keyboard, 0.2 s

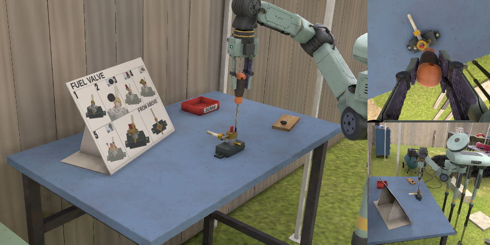R 197 390 1428, 0 100 0, 91 0 41, 32. Base. Camera 631, 1 35 94, 100 -3 0

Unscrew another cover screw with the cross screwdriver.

> f2 x32
